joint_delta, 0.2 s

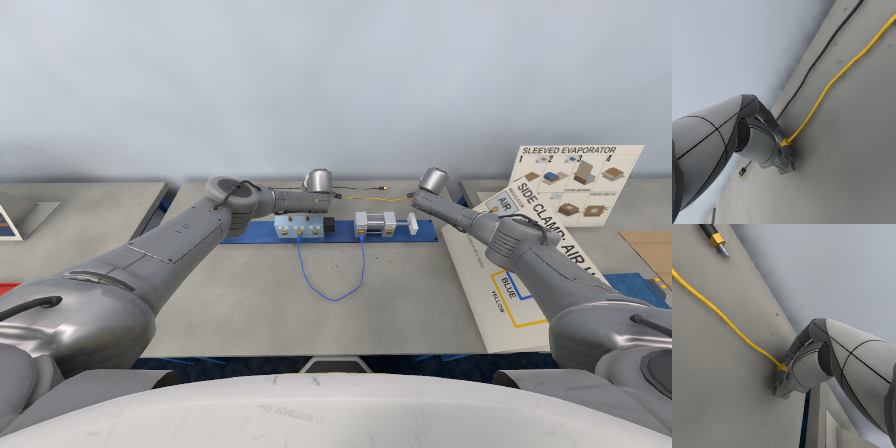R joints 47 34 -63 50 18 -46 45, 800 -400 6, 0 -42 -91, 100 0 1, 0, tips 18 40 122, 19 63 123, 7 47 73, -11 44 65. L joints 67 13 -103 46 38 -56 73, 797 121 6, 0 42 -91, -100 0 0, 0, tips 18 -41 122, 19 -64 123, 7 -47 74, -11 -44 66. Torso joints 844. Base. Head 0 53. Camera 131 -1 713, 59 0 -80, 0 -100 0

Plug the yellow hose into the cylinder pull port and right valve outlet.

R500500500499501499499500t504530484i506473483m500500497r500501497 L500498500497501501498501t504471484i506527483m500500497r500499497 B500500500
